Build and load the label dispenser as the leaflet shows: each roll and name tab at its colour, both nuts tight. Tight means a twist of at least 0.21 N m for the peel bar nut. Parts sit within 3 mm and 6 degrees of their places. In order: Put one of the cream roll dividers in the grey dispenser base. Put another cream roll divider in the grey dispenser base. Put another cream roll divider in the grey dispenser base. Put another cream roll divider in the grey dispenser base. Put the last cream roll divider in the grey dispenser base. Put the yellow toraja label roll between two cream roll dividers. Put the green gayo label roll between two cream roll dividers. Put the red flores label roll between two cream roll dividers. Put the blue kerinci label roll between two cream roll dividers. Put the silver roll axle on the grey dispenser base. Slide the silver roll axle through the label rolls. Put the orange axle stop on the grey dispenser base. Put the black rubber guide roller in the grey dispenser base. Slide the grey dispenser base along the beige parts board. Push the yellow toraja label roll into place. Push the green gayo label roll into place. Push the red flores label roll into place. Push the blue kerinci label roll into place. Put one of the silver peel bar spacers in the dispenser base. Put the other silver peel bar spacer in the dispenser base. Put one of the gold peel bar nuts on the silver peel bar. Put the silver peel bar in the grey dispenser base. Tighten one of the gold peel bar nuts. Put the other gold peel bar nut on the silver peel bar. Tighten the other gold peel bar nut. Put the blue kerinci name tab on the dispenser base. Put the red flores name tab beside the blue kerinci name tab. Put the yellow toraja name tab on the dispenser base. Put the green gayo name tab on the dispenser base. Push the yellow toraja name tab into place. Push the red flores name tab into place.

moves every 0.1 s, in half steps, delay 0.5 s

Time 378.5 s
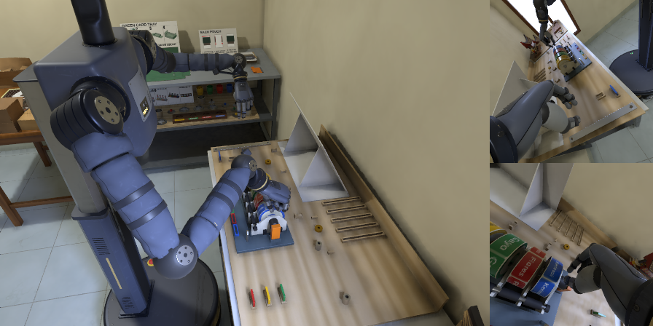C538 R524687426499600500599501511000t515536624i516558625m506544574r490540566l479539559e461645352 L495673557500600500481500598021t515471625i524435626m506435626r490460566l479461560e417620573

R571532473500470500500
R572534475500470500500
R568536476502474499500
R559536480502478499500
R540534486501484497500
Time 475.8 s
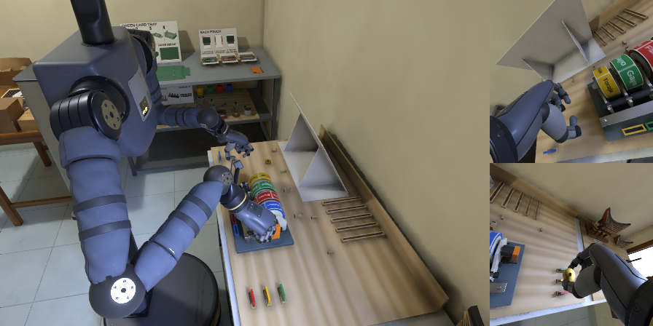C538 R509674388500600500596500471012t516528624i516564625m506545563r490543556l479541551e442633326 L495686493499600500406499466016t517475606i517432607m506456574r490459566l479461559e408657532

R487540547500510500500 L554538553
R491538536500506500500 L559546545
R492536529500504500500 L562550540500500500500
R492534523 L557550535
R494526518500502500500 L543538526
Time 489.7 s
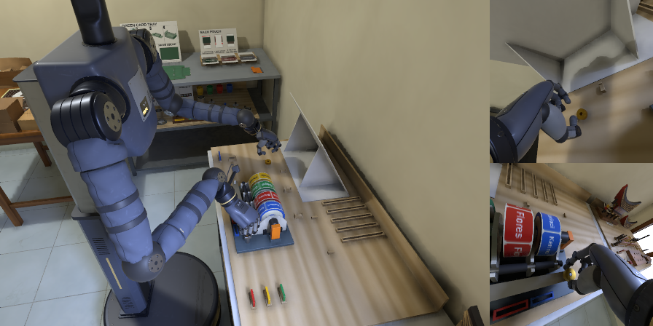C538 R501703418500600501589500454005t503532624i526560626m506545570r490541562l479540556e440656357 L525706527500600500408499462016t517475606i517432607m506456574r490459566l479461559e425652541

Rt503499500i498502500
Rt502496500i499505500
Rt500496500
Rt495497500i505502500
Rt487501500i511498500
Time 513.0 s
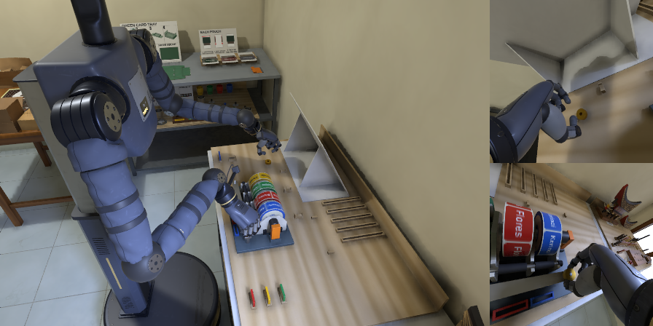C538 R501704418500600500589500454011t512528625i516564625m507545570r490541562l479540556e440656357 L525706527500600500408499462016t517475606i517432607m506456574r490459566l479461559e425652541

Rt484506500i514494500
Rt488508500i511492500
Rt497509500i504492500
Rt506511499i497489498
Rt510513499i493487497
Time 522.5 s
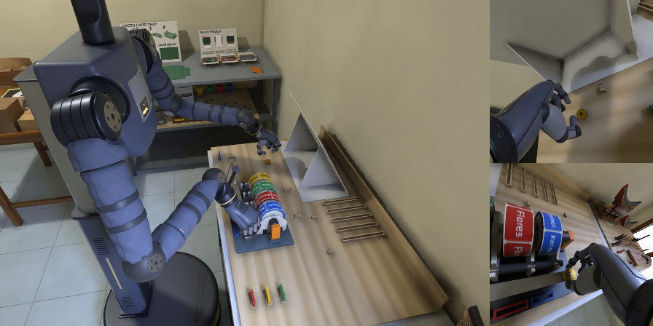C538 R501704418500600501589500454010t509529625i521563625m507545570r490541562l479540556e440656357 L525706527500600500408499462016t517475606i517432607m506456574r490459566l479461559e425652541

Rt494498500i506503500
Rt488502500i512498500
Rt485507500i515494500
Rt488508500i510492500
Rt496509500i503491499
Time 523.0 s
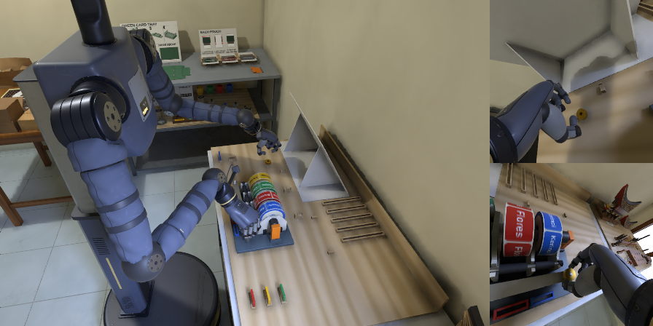C538 R501704418500600501589500454015t515526625i515568625m507545570r490541562l479540556e440656357 L525706527500600500408499462016t517475606i517432607m506456574r490459566l479461559e425652541

Rt505511499i496489498
Rt510513499i493488497
Rt512508500i495492498
Ri495493498
Rt511508499i495493497
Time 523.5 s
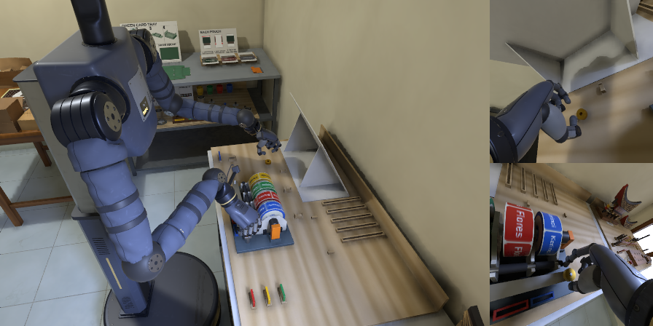C538 R501704418500600501589500454009t498530625i531563625m507545570r490541562l479540556e440656357 L525706527500600500408499462016t517475606i517432607m506456574r490459566l479461559e425652541

Rt512508498i495493497
Rt512509497i494492496
Rt513510497i494492496
Rt512511497i494491497
Rt511512497i495490497
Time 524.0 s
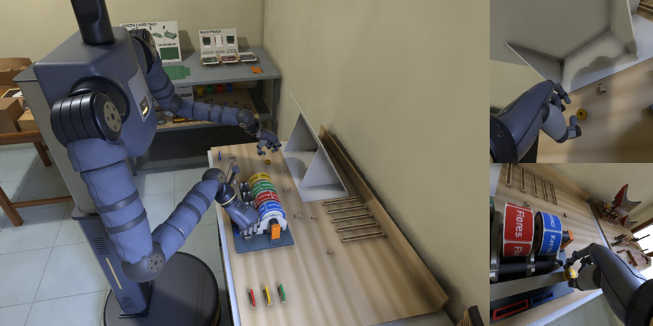C538 R501704418500600501589500454004t502533625i527559625m507545570r490541562l479540556e440656357 L525706527500600500408500462016t517475606i517432607m506456574r490459566l479461559e425652541

Rt510513496
Rt504499500i497502500
Rt502497500i499505500
Rt500496500i499506500
Rt497497500i503504500
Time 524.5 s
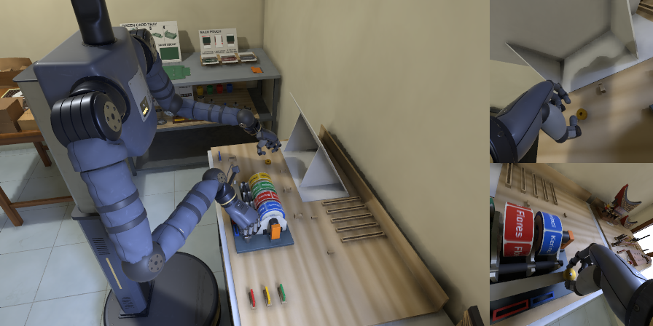C538 R501704418500600500589500454010t510529625i519564625m507545570r490541562l479540556e440656357 L525706527500600500408499462016t517475606i517432607m506456574r490459566l479461559e425652541

Rt490500500i509500500
Rt485504500i514495500
Rt486508499i514492499
Rt493509499i507492499
Rt502511499i499490498
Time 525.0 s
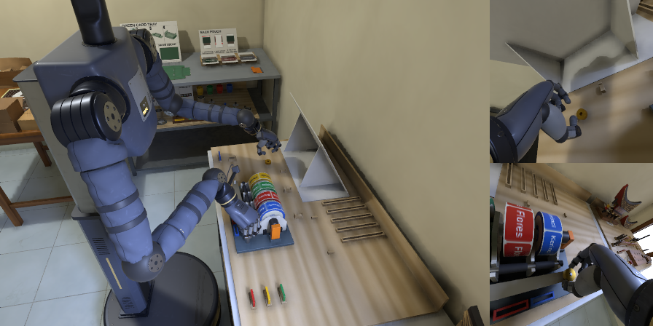C538 R501704418500600501589500454017t515525625i515569625m507545570r490541562l479540556e440656357 L525706527500600500408499462016t517475606i517432607m506456574r490459566l479461559e425652541

Rt509512499i494488497
Rt510512499i493488497
Rt511507500i495493498
Ri495493498
Rt512507499i495493497
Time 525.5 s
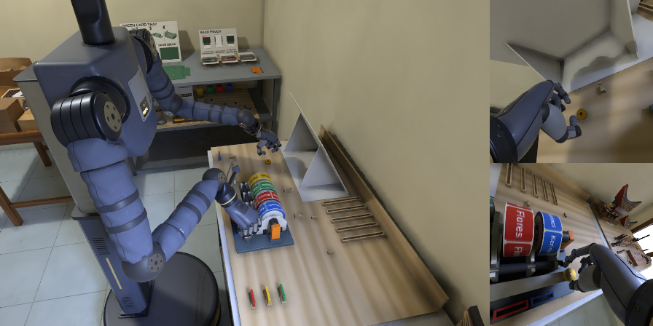C538 R501704418500600501589500454006t498532625i532562625m507545570r490541562l479540556e440656357 L525706527500600500408499462016t517475606i517432607m506456574r490459566l479461559e425652541

Rt513508498i494493497
Rt513509497i493493496
Rt513510497i493492497
Rt512512497i494491497
Rt511513496i496490497
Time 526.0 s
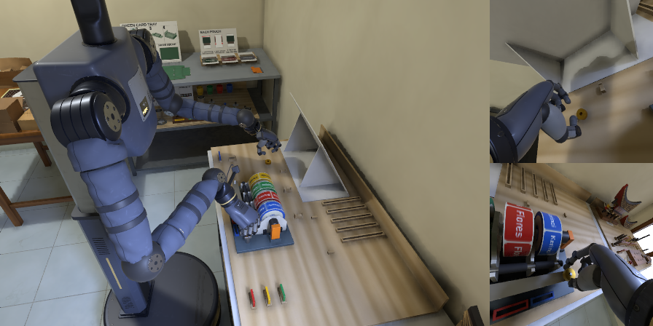C538 R501704418500600501589500454003t502533625i527559625m507545570r490541562l479540556e440656357 L525706527500600500408499462016t517475606i517432607m506456574r490459566l479461559e425652541

hold
Rt503498499i499503500
Rt500495500i499506500
Rt498496500i501505500
Rt493498500i507502500
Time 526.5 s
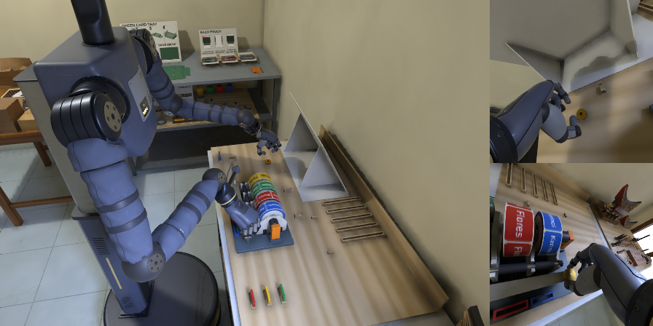C538 R501704418500600500589500454011t511529625i517564625m507545570r490541562l479540556e440656357 L525706527500600500408499462016t517475606i517432607m506456574r490459566l479461559e425652541

Rt487503500i513497500
Rt485507500i515494500
Rt489509500i509493500
Rt499510500i502491499
Rt507512499i495489498
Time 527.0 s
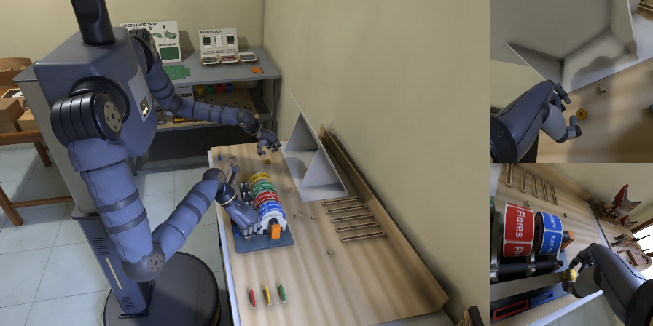C538 R501704418500600501589500454017t514524625i516569625m507545570r490541562l479540556e440656357 L525706527500600500408499462016t517475606i517432607m506456574r490459566l479461559e425652541

Rt510513499i493487497
Rt511508499i494492497
Rt511507499
Rt512507499i495493497
Rt512508498i495493497
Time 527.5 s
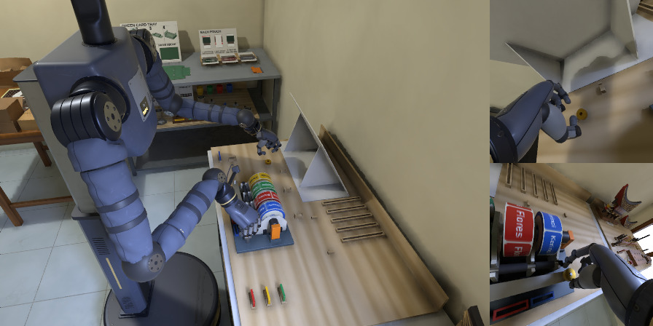C538 R501704418500600500589500454004t499533625i531560625m507545570r490541562l479540556e440656357 L525706527500600500408499462016t517475606i517432607m506456574r490459566l479461559e425652541

Rt512509498i494493497
Rt513510497i494492496
R500500500t512511496i494491496
Rt511512496i495490496
Rt509513496i497489497
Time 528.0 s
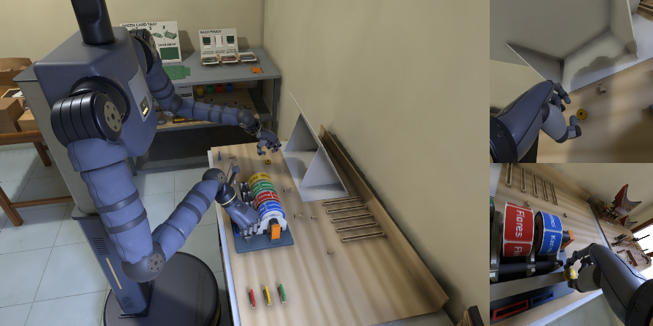C538 R501704418500600501589500454005t503532625i526560625m507545570r490541562l479540556e440656357 L525706527500600500408499462016t517475606i517432607m506456574r490459566l479461559e425652541

Rt503499500i497502500
Rt501496500i499505500
Rt500496500i500506500
Rt495497500i504504500
Rt489501500i510499500
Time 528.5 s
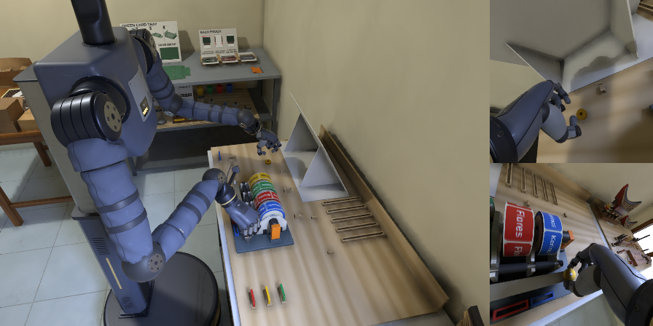C538 R501704418500600501589500454011t513528625i517564625m507545570r490541562l479540556e440656357 L525706527500600500408499462016t517475606i517432607m506456574r490459566l479461559e425652541

Rt485505500i514494500
Rt487508500i513492500
Rt495509500i506492500
Rt504511499i498490498
Rt510513499i493487497
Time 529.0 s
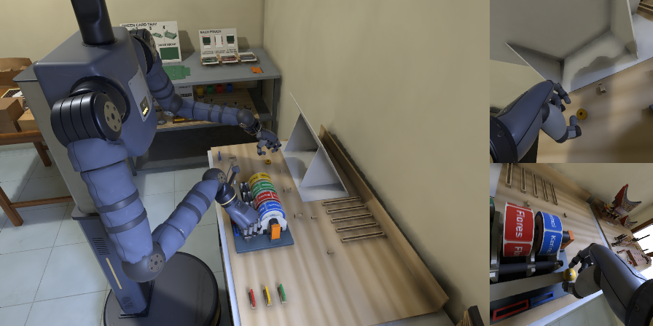C538 R501704418500600501589500454018t512524625i518570625m507545570r490541562l479540556e440656357 L525706527500600500408499462016t517475606i517432607m506456574r490459566l479461559e425652541

Rt512509499
Ri495493498
Rt511507499i495493497
Rt511508499i494493497
Rt512508498i493493496
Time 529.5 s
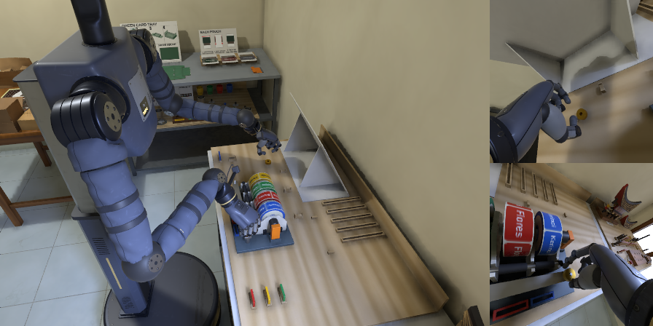C538 R501704418500600500589500453002t500534625i530559625m507545570r490541562l479540556e440656357 L525706527500600500408499462016t517475606i517432607m506456574r490459566l479461559e425652541

Rt512509497i493492496
Rt513511496i494491496
Rt512512497i495490497
hold
Rt504500500i496502500
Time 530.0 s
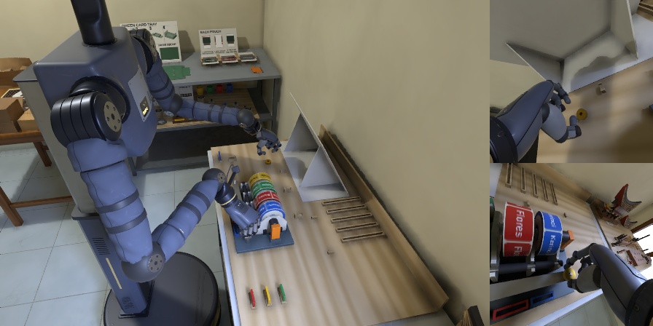C538 R501704418500600501589500454005t503532625i526560625m507545570r490541562l479540556e440656357 L525706527500600500408499462016t517475606i517432607m506456574r490459566l479461559e425652541

Rt502497500i498504500
Rt501495500i499506500
Rt498497500i503504500
Rt492499500i509501500
Rt486504500i513496500
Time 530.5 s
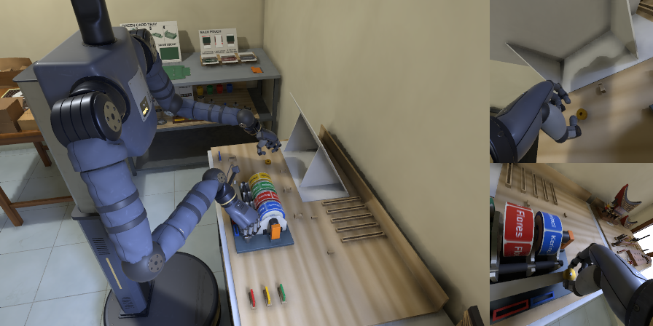C538 R501704418500600501589500454011t514528625i516565625m507545570r490541562l479540556e440656357 L525706527500600500408499462016t517475606i517432607m506456574r490459566l479461559e425652541

Rt485508500i513493500
Rt491509499i508492499
Rt501510499i501491499
Rt508512499i495488497
Rt510512499i493487497
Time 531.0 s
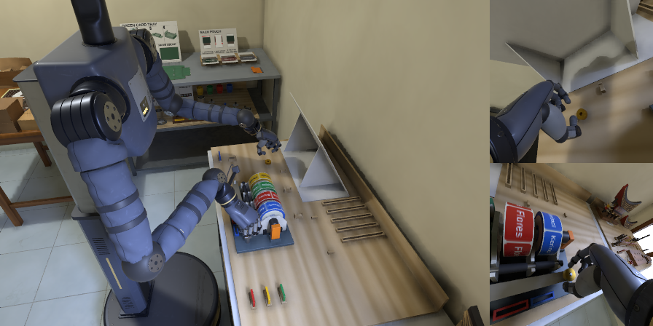C538 R501704418500600501589500454018t510524625i521570626m507545570r490541562l479540556e440656357 L525706527500600500408499462016t517475606i517432607m506456574r490459566l479461559e425652541

Rt511507500i495492498
Rt511507499i495493497
Rt511507499i494493497
Rt512508498i494493496
Rt513509497i494493496
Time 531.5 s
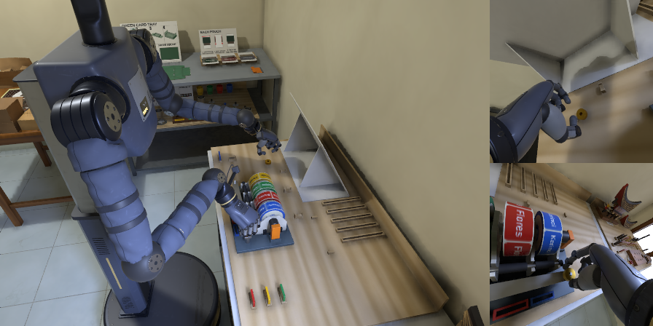C538 R501704418500600500589500453002t500535625i529558625m507545570r490541562l479540556e440656357 L525706527500600500408499462016t517475606i517432607m506456574r490459566l479461559e425652541

Rt513510497i494492497
Rt512511497i494491497
Rt511512497i495490497
Rt509513496
Rt503498499i498503500
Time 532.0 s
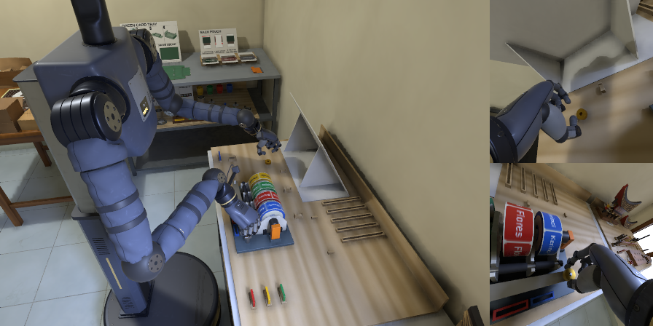C538 R501704418500600501589500454006t504531625i524561625m507545570r490541562l479540556e440656357 L525706527500600500408499462016t517475606i517432607m506456574r490459566l479461559e425652541

Rt501496499i499506500
Rt499496500i501505500
R500500500t494498500i506503500
Rt488502500i512498500
Rt484506500i514494500
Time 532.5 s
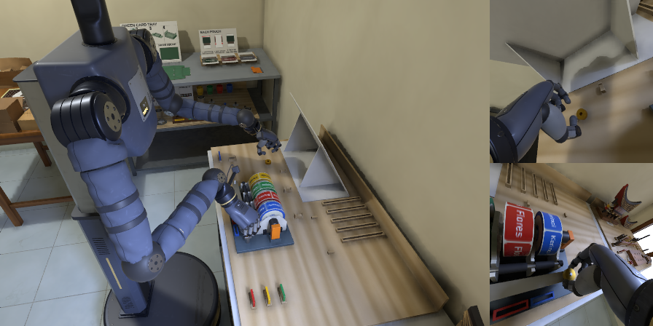C538 R501704418500600501589500454011t515528625i515564625m507545570r490541562l479540556e440656357 L525706527500600500408499462016t517475606i517432607m506456574r490459566l479461559e425652541

Rt488508500i510492500
Rt496509500i503492499
Rt506512500i497489498
Rt510513499i493487497
Rt512508500i495491498
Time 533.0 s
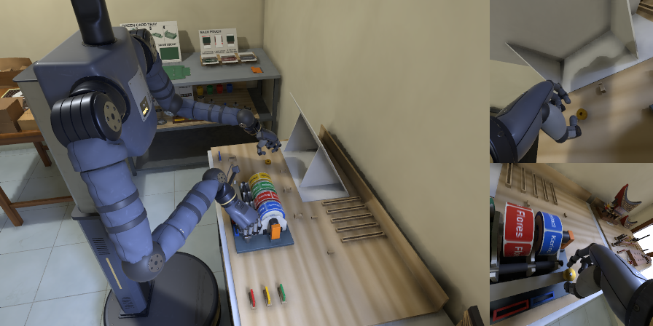C538 R501704418500600501589500454016t506525625i524569625m507545570r490541562l479540556e440656357 L525706527500600500408499462016t517475606i517432607m506456574r490459566l479461559e425652541

Ri495493497
Rt511507499i495493497
Rt512508498i494493497
Rt513509497i494493496
Rt513510497i494492496
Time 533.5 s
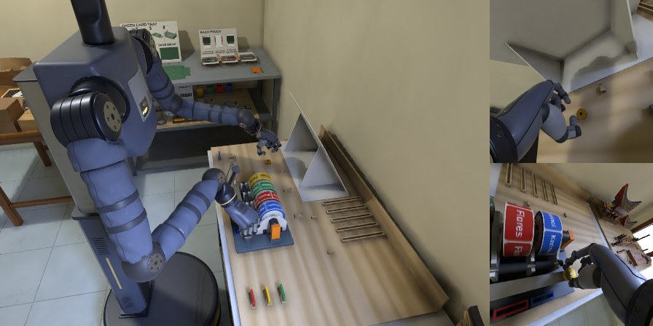C538 R501704418500600501589500453002t501535625i529558625m507545570r490541562l479540556e440656357 L525706527500600500408500462016t517475606i517432607m506456574r490459566l479461559e425652541

Rt512511496i494491496
Rt511512496i495490497
Rt510513496
Rt504500500i497502500
Rt502497500i498505500
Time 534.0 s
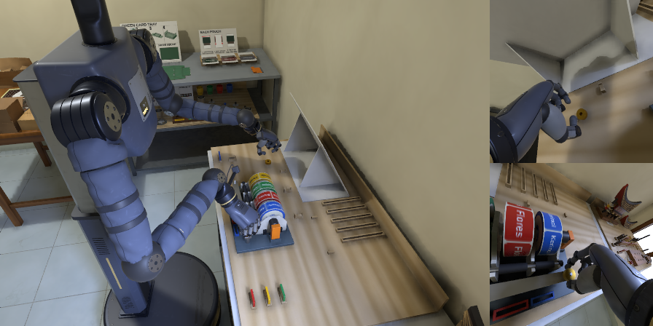C538 R501704418500600501589500454008t506530625i523562625m507545570r490541562l479540556e440656357 L525706527500600500408499462016t517475606i517432607m506456574r490459566l479461559e425652541

Rt500495500i499506500
Rt497497500i503504500
Rt490500500i509500500
Rt485505500i514495500
Rt485508500i513492500
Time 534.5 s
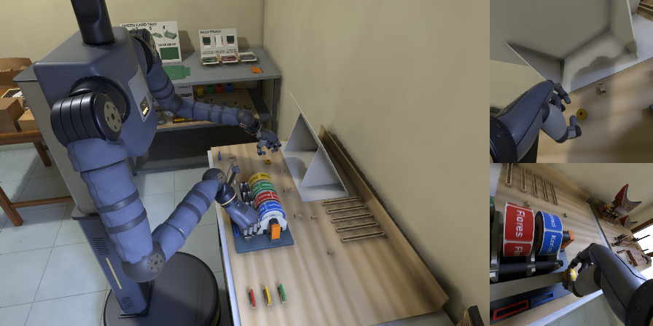C538 R501704418500600501589500454012t515528625i516566625m507545570r490541562l479540556e440656357 L525706527500600500408499462016t517475606i517432607m506456574r490459566l479461559e425652541

Rt493509500i507492500
Rt503511500i499490499
Rt510513499i494488497
Rt510512498i493488496
Rt511507499i495492497
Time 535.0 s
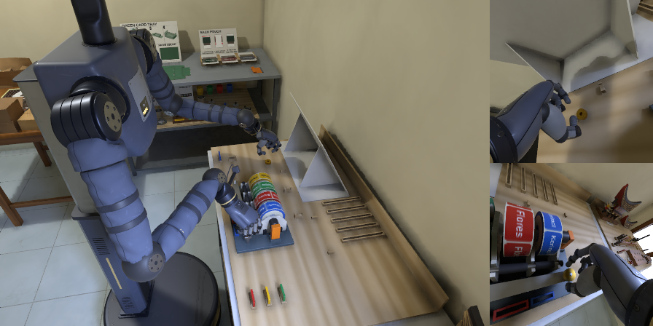C538 R501704418500600501589500454014t503527625i527567625m507545570r490541562l479540556e440656357 L525706527500600500408499462016t517475606i517432607m506456574r490459566l479461559e425652541

Rt511507499i495493497
Rt512507499i495493497
Rt513508498i494493497
Rt513509497i493493496
Rt513510497i493492496
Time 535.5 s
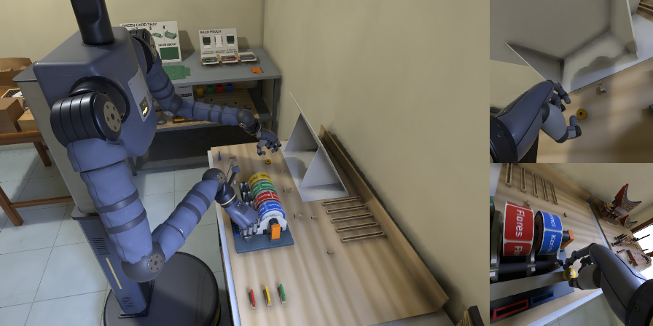C538 R501704418500600501589500453001t501535625i528558625m507545570r490541562l479540556e440656357 L525706527500600500408500462016t517475606i517432607m506456574r490459566l479461559e425652541

R500500500t512512496i494491496
Ri496490497
Rt508514496
Rt502498500i498503500
Rt501495500i499506500
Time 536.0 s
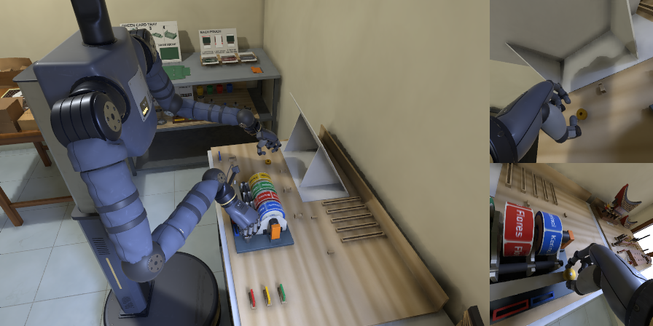C538 R501704418500600501589500454009t507530625i522563625m507545570r490541562l479540556e440656357 L525706527500600500408499462016t517475606i517432607m506456574r490459566l479461559e425652541

Rt499495500i502505500
Rt493498500i507502500
Rt487503500i513497500
Rt485507500i514493500
Rt490509500i510492500
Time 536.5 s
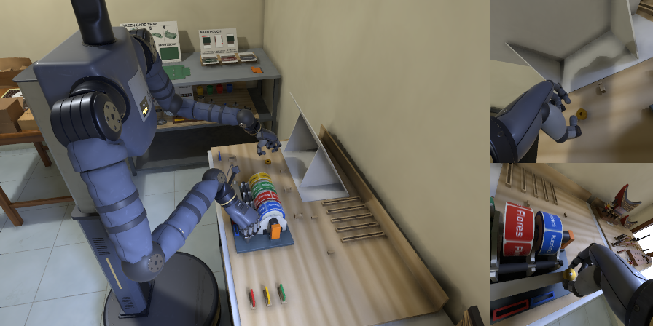C538 R501704418500600501589500454013t515527625i515566625m507545570r490541562l479540556e440656357 L525706527500600500408499462016t517475606i517432607m506456574r490459566l479461559e425652541

Rt498510499i502491499
Rt506512499i495489498
Rt510513499i492487497
Rt511508500i494492498
Rt511507499i495493497
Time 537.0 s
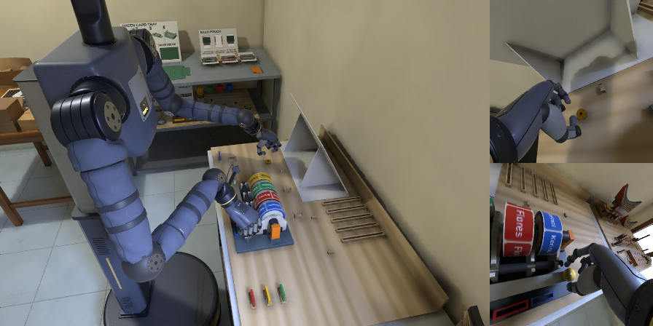C538 R501704418500600501589500454012t500528625i530565625m507545570r490541562l479540556e440656357 L525706527500600500408499462016t517475606i517432607m506456574r490459566l479461559e425652541

Rt511507499i495493497
Rt512508498i495493496
Rt512509497i494493496
Rt513510497i494492496
Rt513511497i494491497
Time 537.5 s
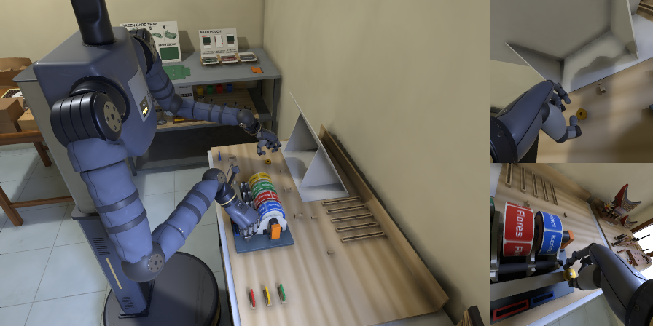C538 R501704418500600501589500454002t501534625i527559625m507545570r490541562l479540556e440656357 L525706527500600500408499462016t517475606i517432607m506456574r490459566l479461559e425652541

Rt512512497i495490497
Rt511513496
Rt505499500i498502500
Rt503496500i499505500
R500500500t501495500i500506500
